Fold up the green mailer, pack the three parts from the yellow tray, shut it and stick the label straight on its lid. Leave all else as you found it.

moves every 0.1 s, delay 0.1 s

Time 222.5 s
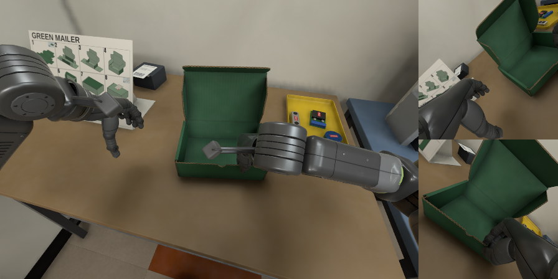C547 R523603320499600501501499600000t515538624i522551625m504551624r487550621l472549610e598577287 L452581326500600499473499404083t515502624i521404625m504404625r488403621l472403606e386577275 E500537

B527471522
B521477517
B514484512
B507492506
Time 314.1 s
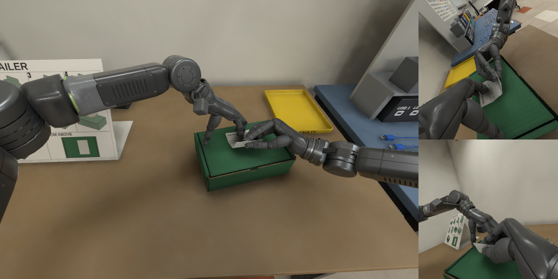C547 R527591332406535493476452584000t514539625i523550626m504549622r488547621l473552609e624552267 L511598342499600492404497473092t515507625i521399626m505401624r487398622l472399604e421546302 E500537

R498489501t500499500i500501500m500501500r500501500l500501500 Lm498496502
R500484498t499498500i500502500m500502500r500502500l500502500
R500482494t500498500i501506501m500503500r500503500l500504500
R501480492t503498500i501506501m500503500r500502500l500504500e507497489 Lm497495501
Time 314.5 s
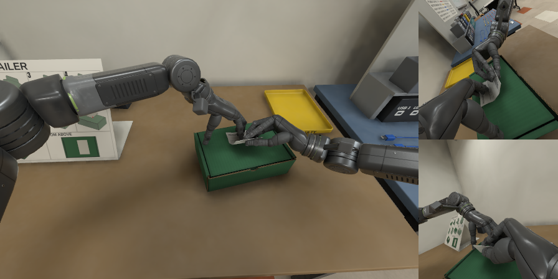C547 R527588333407535493476453585000t511536625i522549625m504550623r487549622l474553610e624550266 L511597342499600492404497473092t515507625i521399626m505400626r487398622l472399604e421546301 E500537

R501479490t507494499i501513500m500510501r500510500l500509500e508498487
R501479491t511494499i499511500m500510502l498511500
R500483493t514495499i499510500m500507502r501508499l499508499 Lm496500501
Rt509498499i499504500m500503502r500505500l499503499 Lm498503501
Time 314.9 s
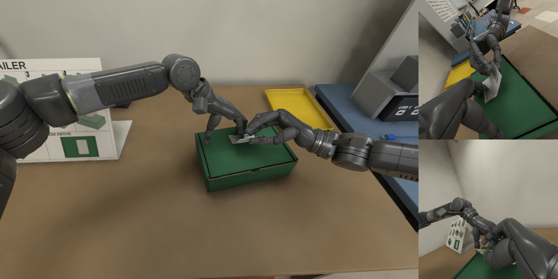C547 R528581330406534492476453585012t511531624i523558626m504559623r487558622l473562610e627549262 L511597341499600492404497473096t515507625i521399626m504393625r487398622l472399604e421546301 E500537

Rr500503500 Lm499505501
Rt502500500i499500499 Lm499506501
Rt500501500 Lm499507501
Rt498501501 Lm499508502
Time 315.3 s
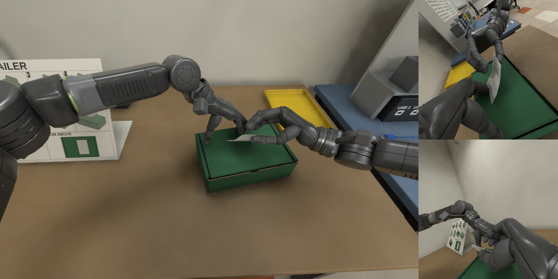C547 R528580330406534492476453585018t520529623i522562626m504562625r487563622l472565609e627548261 L511597342499600492404497473096t515507624i521399626m503393625r487398622l472399604e421546301 E500537

Rt497502501 Lm500509502
Rt497501501 Lm500509502
R499499499t497502500 Lm500510502
Lm500511502
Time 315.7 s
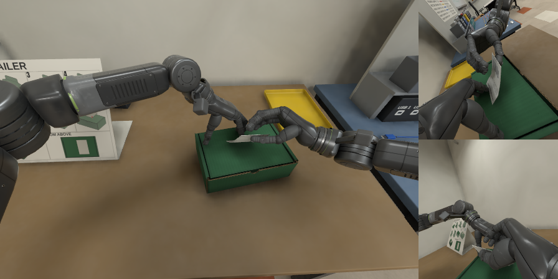C547 R528580329406534492476453585017t518530624i521562625m504562625r487563622l472565609e627548261 L511597342499600492404497473096t515507624i521399626m503394624r487398622l472399604e421546301 E500537

Rt498501500 Lm500512502
Lm500513502
Rt499500500 Lm500514502
Rt499500500 Lm500515502
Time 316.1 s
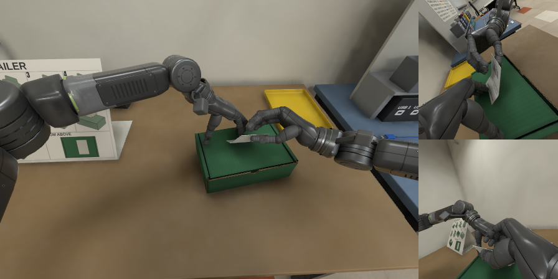C547 R528580329406534492476453585015t515532624i521562625m504562625r487563622l472565609e627548261 L511597342499600492404497473096t515507624i521399626m503394624r487398622l472399604e421546301 E500537

hold
R499501500 Lm501516502
R498503502 Lm501517502
R498505503 Lm501517502
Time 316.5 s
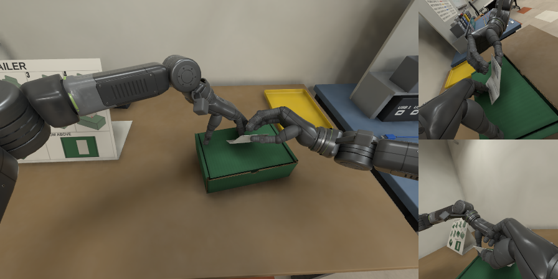C547 R528580329406534492476453585015t514532624i521562625m504562625r487563622l472565609e627548261 L511597342499600492404497473095t515507624i521399626m503395624r487398622l472399604e421546301 E500537

R498505503 Lm500517502
R499504501 Lm500517502
L495508497
R499500500 L495508497
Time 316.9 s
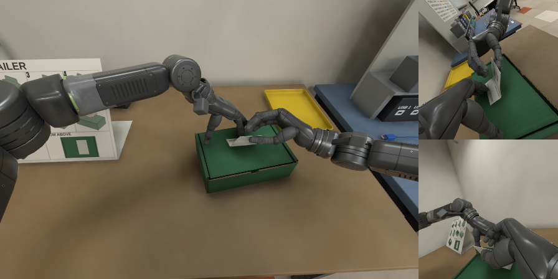C547 R528582331406534492476453585015t514532624i521562625m504562625r487563622l472565609e626549263 L511597342499600492404497473094t515507624i521399626m504398625r487398622l472399604e421546301 E500537

Lm500516502
Rt501500500
hold
hold
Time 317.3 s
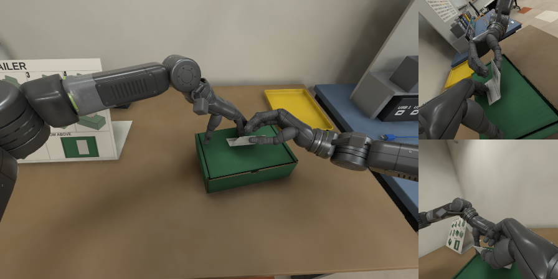C547 R528583331406534492476453585015t514532624i521562625m504562625r487563622l472565609e626549263 L511597342500600492404497473093t515507624i521399626m504399625r487398622l472399604e421546301 E500537

Lm500514501
L496504498498500503500
L498494498499500501500m500513501
R499500499500500499500 L495486498501500501500
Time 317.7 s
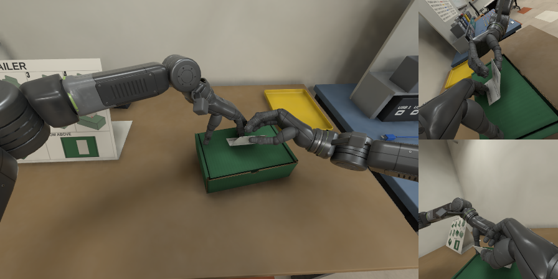C547 R528583331406534492476453585015t515532624i521562625m504562625r487563622l472565609e626549263 L511597342500600492404497473092t515507625i521399626m504402626r487398622l472399604e421546301 E500537

R498501499502500496500 L488480496505501503500m500498500e491483495
R498503499503500494500t500499501 L480480493507501505500m500489499e485479492
R497504499503499494500 L476482492508501505500m500488499e481482490
R497504499502499494500 L480486494506501504500m500491499e484487491
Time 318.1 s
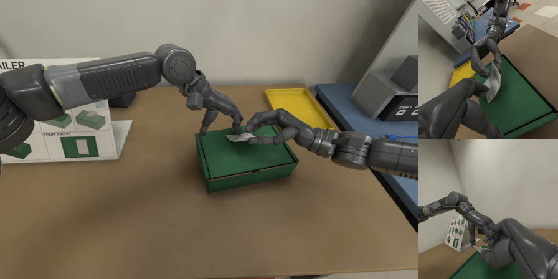C547 R527584330408538493474452584016t515531624i521562625m504562625r487563622l472565609e626548262 L507591340496600498404496474089t515507624i521399626m504408626r487398622l472399604e417541299 E500537

R497505500502500494500 L489492497503501502500
R498506500502500495500t500501499
R498509500501500497500
R498509499
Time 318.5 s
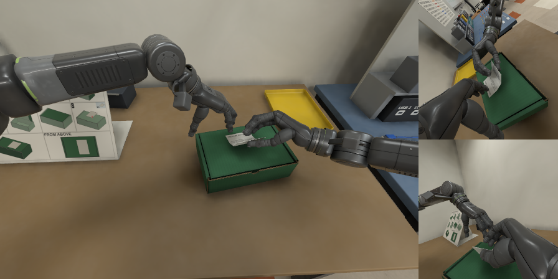C547 R527586331411545494470452582016t515531625i521562625m504562625r487563622l472565609e626547263 L502587339493600503403494475093t515507624i521399626m504399626r487398622l472399604e413537297 E500537

R498510498499500499500
R499509497498500499500
R500509496
R500507496498500500500
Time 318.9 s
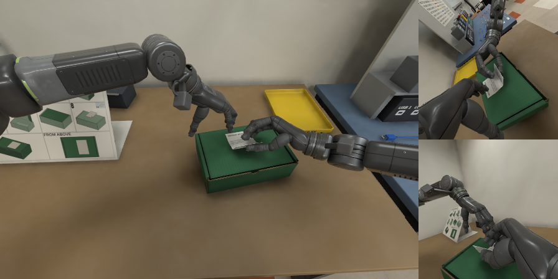C547 R527591330412547493469454583015t515532624i521562625m504562625r487563622l472565609e625549264 L502587339493600503403494475093t515507624i521399626m504399626r487398622l472399604e413537297 E500537

R499503497499500500500
R499500498
hold
hold
